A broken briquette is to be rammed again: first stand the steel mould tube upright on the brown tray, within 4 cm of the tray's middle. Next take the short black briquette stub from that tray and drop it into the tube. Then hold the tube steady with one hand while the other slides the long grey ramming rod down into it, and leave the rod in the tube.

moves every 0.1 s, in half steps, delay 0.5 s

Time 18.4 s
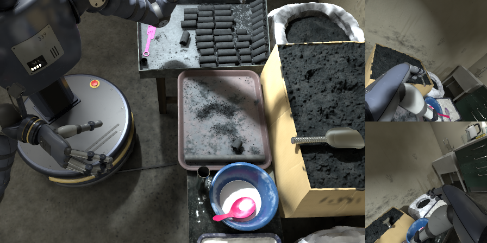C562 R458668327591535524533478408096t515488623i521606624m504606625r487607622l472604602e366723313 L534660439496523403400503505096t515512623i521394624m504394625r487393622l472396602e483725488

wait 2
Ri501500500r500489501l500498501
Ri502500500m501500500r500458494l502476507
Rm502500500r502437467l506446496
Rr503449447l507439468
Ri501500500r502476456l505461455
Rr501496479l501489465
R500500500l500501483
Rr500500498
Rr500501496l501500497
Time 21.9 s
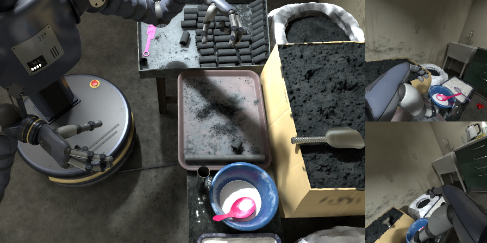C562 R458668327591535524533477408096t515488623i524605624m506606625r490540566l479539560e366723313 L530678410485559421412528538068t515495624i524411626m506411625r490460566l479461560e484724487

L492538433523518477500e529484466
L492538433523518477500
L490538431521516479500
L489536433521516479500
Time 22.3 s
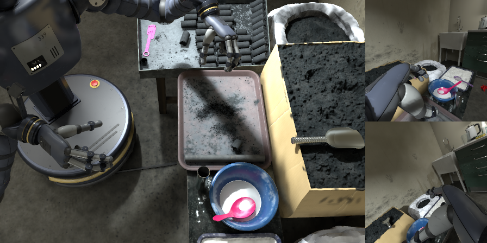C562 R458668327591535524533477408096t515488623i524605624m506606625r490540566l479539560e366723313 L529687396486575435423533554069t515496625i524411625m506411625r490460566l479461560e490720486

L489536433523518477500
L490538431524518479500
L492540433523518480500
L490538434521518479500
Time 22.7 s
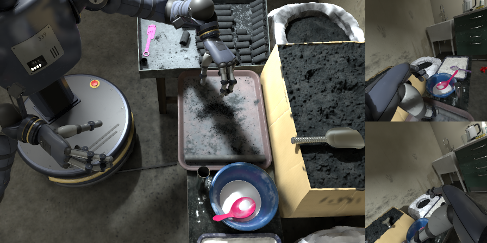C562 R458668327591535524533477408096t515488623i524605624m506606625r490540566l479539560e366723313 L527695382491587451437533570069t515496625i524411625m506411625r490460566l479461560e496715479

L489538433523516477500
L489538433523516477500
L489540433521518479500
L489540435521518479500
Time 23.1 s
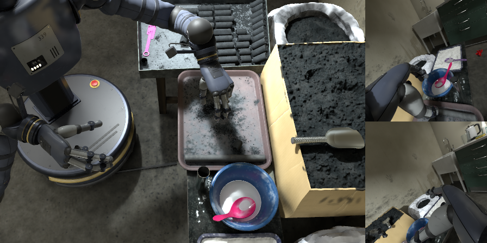C562 R458668327591535524533477408096t515488623i524605624m506606625r490540566l479539560e366723313 L525704368500595468452528583069t515496625i524411625m506411625r490460566l479461560e502713467

L487540434523518477500
L489540433523518477500
L490536440520516480500
L492528454515512487500
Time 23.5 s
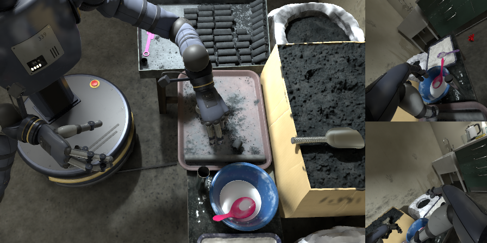C562 R458668327591535524533478408096t515488623i524605624m506606625r490540566l479539560e366723313 L524713354512598484467519593069t515496625i524411625m506411625r490460566l479461560e504712452

L495516473509508492500
L498506489
hold
hold
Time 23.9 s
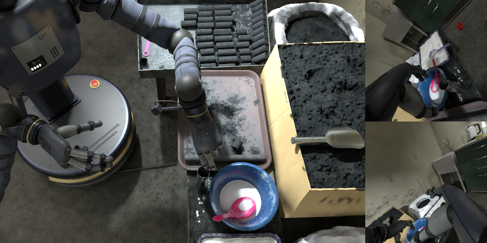C562 R458668327591535524533478408096t515488623i524605624m506606625r490540566l479539560e366723313 L522722340527596498483507598069t515496625i524411625m506411625r490460566l479461560e503709437

L501504502i500501500m500501500
L500522503t500496500i500505500m500505500
L498542504
L498550504t500496500i500503500
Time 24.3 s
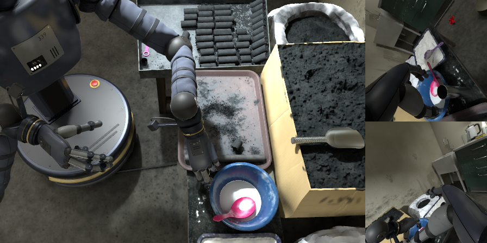C562 R458668327591535524533478408096t515488623i524605624m506606625r490540566l479539560e366723313 L521726333534594504489500599069t515496625i524411625m506411625r490460566l479461560e502708429

L500552503t500497500i500502500
L498552501499498498500t500493500i500504500m500504500r500500498l500500498
L497548503t500499500i500501500m501501500r500500499l501500500
L497530503i500499500m501499500r500500501
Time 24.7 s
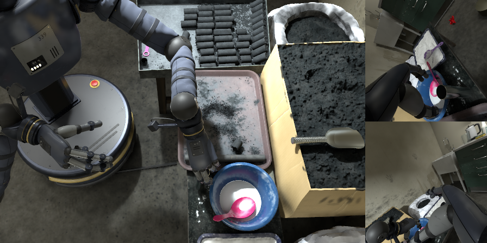C562 R458668327591534524533478408096t515488623i524605624m506606625r490540566l479539560e366723313 L521727334534594504489500599067t515495625i524413625m506412625r490460566l479461560e501709430

Lr500500501l500500501
hold
Lt500496500i500504500m500505500
Lt500488500i500512500m500512500
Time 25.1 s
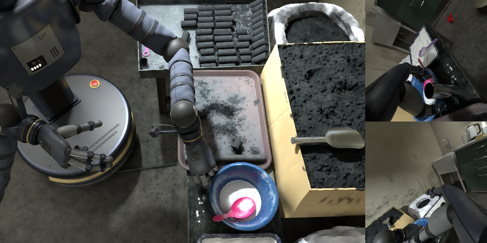C562 R458668327591535524533478408096t515488623i524605624m506606625r490540566l479539560e366723313 L521739334534594504489500599058t515490625i524417625m506417625r490460566l478461559e499714433

Lt500488500i500512500m500512500
Lt500489500i500511500m500511500
Lt500497500i500505500m499500500
Lt500497499i500502499m500502499
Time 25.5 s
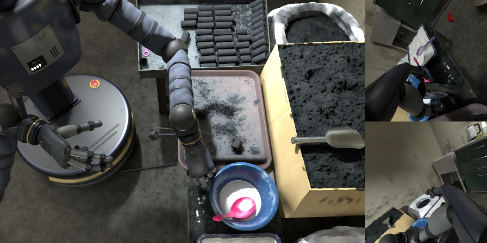C562 R458668327591535524533478408096t515488623i524605624m506606625r490540566l479539560e366723313 L520743335534594504488500599059t515490625i524416625m507416625r490460566l478461559e498716434

Lt501485496i499506498m500507497r500500498l501500498
Lt502478494i498510497m500511496r500500497
L500496500t501484496i499508498m499508497r500500497l501499497
L500482500t501484496i499510498m499510497r500500497
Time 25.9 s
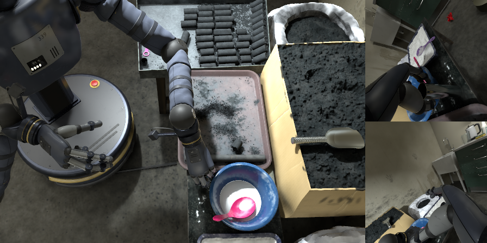C562 R458668327591535524533478408096t515488623i524605624m506606625r490540566l479539560e366723313 L520742334534594504488500599036t515479625i524429626m507428626r490460566l478461559e498716434

L500462500t501483496r500500497l501500498
L501440502t501482496i499511498r500500497l500500498
L504430510t501480495r500500497l500500498
L510440536t501478494i498511497m500510497l500500498
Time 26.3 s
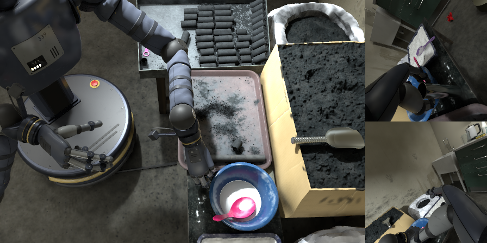C562 R458668327591535524533478408096t515488623i524605624m506606625r490540566l479539560e366723313 L520743335534594504488500599033t515477624i524429625m507428625r490460564l479461558e498716434

L521460564r500499497l500499498
L529480584t502480495i498511498l500499498
L529494591i499510498l500499498
L529500594
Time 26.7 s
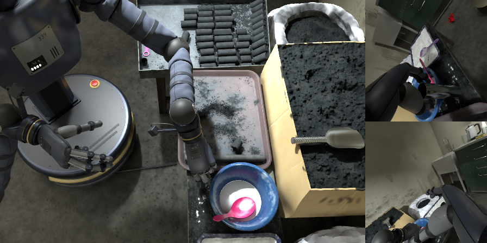C562 R458668327591535524533478408096t515488623i524605624m506606625r490540566l479539560e366723313 L521734335534594503488500599033t515478624i524430625m506429625r490460561l479460555e500713433

L529502594t501481496m500509498r499499499l500499499
L531502593t501482496i499509498m500508498
L531502593t501483496r500499499
L529500594t501484496r500498499
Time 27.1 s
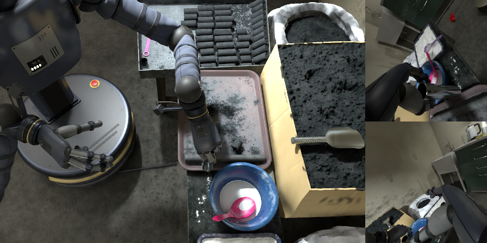C562 R458668327591535524533478408096t515488623i524605624m506606625r490540566l479539560e366723313 L525726349534594503488501599033t515478624i524430625m506429625r490459558l478459552e504710443

L529500594i498508498
L529500594t501485497m500507498
L529502591
L527510583
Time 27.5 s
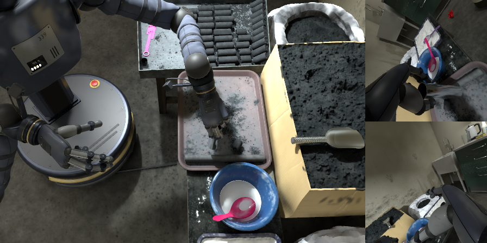C562 R458668327591535524533478408096t515488623i524605624m506606625r490540566l479539560e366723313 L532727369534594503489501599033t515478624i524430625m506429625r490458557l478458551e505709463

L522518571
L513526542
L505530514
L501520502
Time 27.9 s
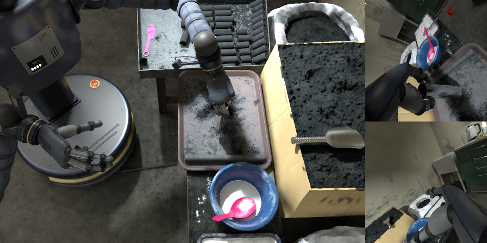C562 R458668327591535524533478408096t515488623i524605624m506606625r490540566l479539560e366723313 L538728390534594503489501599033t515478624i523430625m506429625r490457556l478458551e502702484

L500506500
hold
hold
L496508498
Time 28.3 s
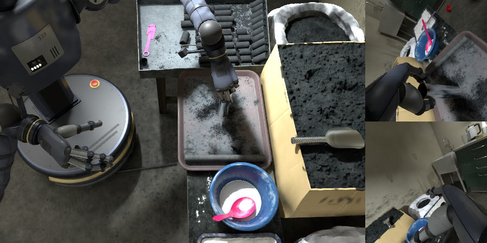C562 R458668327591535524533477408096t515488623i524605624m506606625r490540566l479539560e366723313 L542732402534594503489501599034t515478624i523430625m506429625r490457556l478458551e498692498

L495518497
L495524497500502500500
L496524498
L494524500
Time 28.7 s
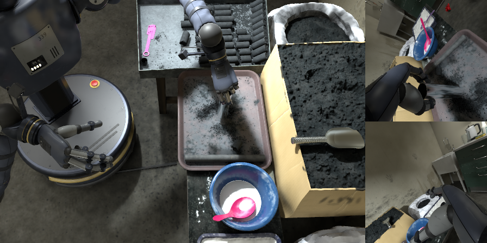C562 R458668327591535524533478408096t515488623i524605624m506606625r490540566l479539560e366723313 L542734402534594504488500599034t515478624i523430625m506429625r490457556l478458551e498693499

L493522498t500488498i500506499m500505499
L496512498t500496500i500502500m500502500
Lt500501500i500499500m500499500
L500502500503500500500t501502500i499498500m500498500
